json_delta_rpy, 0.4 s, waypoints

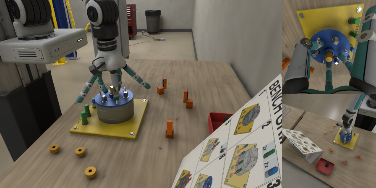R 409 -141 101, 1 3 -100, -51 86 2, 57, tips 0 -37 147, 113 -36 129, 22 29 147, -21 29 147, -112 -37 130. Base. Camera 626 -697 392, -19 87 -46, 98 20 -4

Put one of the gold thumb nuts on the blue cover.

{"arm": {"position": {"x": -0.9, "y": 0.9, "z": 46.6}, "rotation": {"roll": -1.5, "pitch": 0.6, "yaw": 0.0}, "grip": 0.35, "thumb": {"thumb_x": 0.0, "thumb_y": 2.1, "thumb_z": -0.7}, "index": {"index_x": 0.3, "index_y": 0.0, "index_z": -0.1}, "middle": {"middle_x": -1.0, "middle_y": -1.0, "middle_z": 0.0}, "ring": {"ring_x": -0.3, "ring_y": 0.0, "ring_z": -0.2}, "little": {"little_x": -1.3, "little_y": -0.5, "little_z": -0.9}}}
